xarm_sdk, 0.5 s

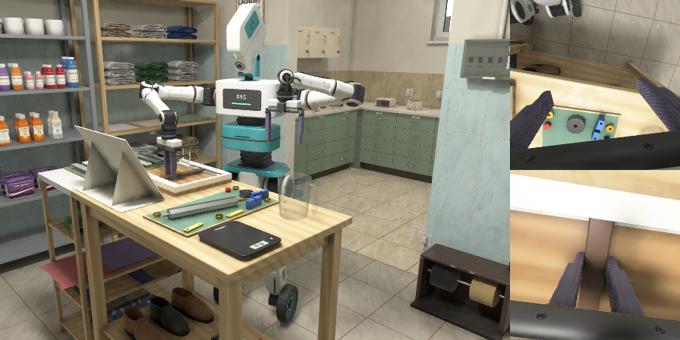R 472 -183 39, -1 0 -100, -34 -94 0, 32. L 316 288 215, 0 0 -100, 0 100 0, 128. Base. Camera 1970 953 572, -87 -42 -26, -44 90 1
right.set_servo_cartesian([471.5, -182.6, 39.4, 180.0, 0.3, -20.1])
right.set_gripper_position(212)
left.set_servo_cartesian([316.2, 288.2, 215.2, 179.9, 0.0, -180.0])
left.set_gripper_position(850)
base.move(0.0, 0.0, 0.0)

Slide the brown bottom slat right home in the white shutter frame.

right.set_servo_cartesian([506.6, -82.4, 39.4, 180.4, 0.1, -20.0])
right.set_gripper_position(147)
left.set_servo_cartesian([316.1, 288.0, 215.3, 180.0, 0.0, -180.0])
